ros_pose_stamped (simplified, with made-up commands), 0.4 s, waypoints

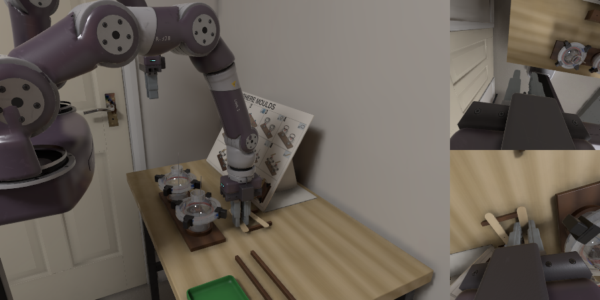R 477 -65 21, 0 -1 -100, -100 7 0, 15. L 349 322 292, 0 0 -100, 3 -100 0, 20. Base. Camera 161 -704 483, 37 86 -35, 92 -40 -1
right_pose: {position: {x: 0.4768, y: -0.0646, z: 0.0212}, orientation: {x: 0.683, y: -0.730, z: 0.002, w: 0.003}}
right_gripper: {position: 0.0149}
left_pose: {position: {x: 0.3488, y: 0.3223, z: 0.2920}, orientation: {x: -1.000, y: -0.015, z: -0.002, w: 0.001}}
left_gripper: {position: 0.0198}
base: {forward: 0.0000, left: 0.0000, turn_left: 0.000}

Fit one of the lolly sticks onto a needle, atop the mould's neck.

right_pose: {position: {x: 0.4770, y: -0.0646, z: 0.0363}, orientation: {x: 0.690, y: -0.724, z: 0.002, w: 0.003}}
right_gripper: {position: 0.0000}
left_pose: {position: {x: 0.3487, y: 0.3224, z: 0.2920}, orientation: {x: -1.000, y: -0.015, z: -0.002, w: 0.001}}
base: {forward: 0.0000, left: 0.0001, turn_left: 0.000}
